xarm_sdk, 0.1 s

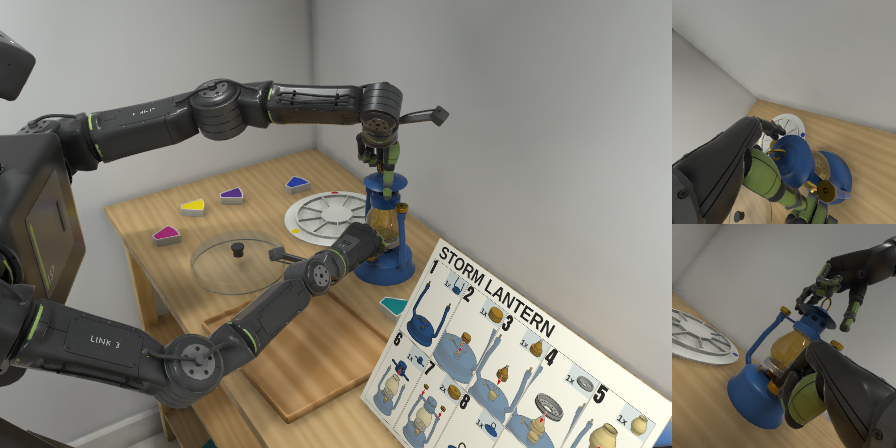R 619 215 68, 46 52 -71, 48 53 70, 0, tips 21 44 81, 17 49 125, 6 44 74, -10 40 66, -22 38 60. L 655 253 211, 0 0 -100, -9 -100 0, 95, tips 15 8 124, 24 -101 125, 6 -102 125, -10 -40 66, -22 -39 59. Base. Camera 482 -962 870, 5 85 -53, 100 -7 -2
right.set_servo_cartesian([619.4, 214.6, 67.8, 135.6, -0.3, 138.3])
right.set_gripper_position(0)
right.move_thumb(21.1, 43.7, 80.6)
right.move_index(16.9, 49.2, 125.0)
right.move_middle(5.7, 43.9, 74.2)
right.move_ring(-10.1, 40.3, 66.2)
right.move_little(-22.1, 38.5, 59.8)
left.set_servo_cartesian([654.9, 253.0, 210.6, -179.8, -0.1, -5.2])
left.set_gripper_position(840)
left.move_thumb(14.9, 8.2, 124.0)
left.move_index(23.9, -101.4, 125.5)
left.move_middle(6.1, -102.0, 125.0)
left.move_ring(-9.9, -40.3, 66.0)
left.move_little(-21.6, -39.3, 59.2)
base.move(0.0, 0.0, 0.0)

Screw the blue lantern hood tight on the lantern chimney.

right.set_servo_cartesian([621.3, 211.6, 50.2, 137.2, 0.0, 137.8])
right.move_thumb(21.1, 43.9, 80.6)
right.move_index(19.9, 34.2, 118.3)
right.move_ring(-10.3, 39.5, 66.5)
right.move_little(-21.8, 39.1, 60.3)
left.set_servo_cartesian([655.5, 253.8, 209.4, -179.8, 0.1, -5.4])
left.set_gripper_position(836)
left.move_thumb(15.0, 7.3, 124.1)
left.move_index(23.8, -101.1, 125.3)
left.move_middle(6.1, -102.4, 124.7)
left.move_ring(-9.9, -40.4, 65.9)
left.move_little(-21.4, -39.3, 59.2)
base.move(0.0, 0.1, 0.0)
